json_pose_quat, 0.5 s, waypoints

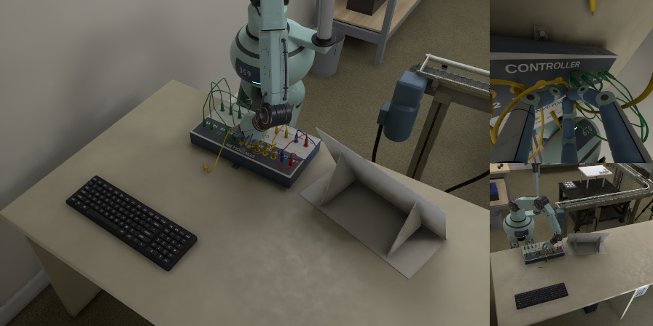R 377 152 100, -20 -61 -76, -23 -73 65, 6, tips 0 -18 147, 7 -2 141, -8 -2 141. Base. Camera 1334 813 1147, -58 -39 -71, -56 83 0
{"arm": {"position": [0.377, 0.152, 0.100], "rotation": [0.339, 0.928, -0.143, -0.055], "gripper": 0.006, "thumb": [0.000, -0.018, 0.147], "index": [0.007, -0.002, 0.141], "middle": [-0.008, -0.002, 0.141]}, "base": [0.000, 0.000, 0.000]}

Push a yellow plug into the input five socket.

{"arm": {"position": [0.376, 0.152, 0.100], "rotation": [0.340, 0.928, -0.143, -0.055], "gripper": 0.008, "thumb": [0.000, -0.016, 0.147], "index": [-0.009, -0.005, 0.130], "middle": [0.008, -0.004, 0.131]}}
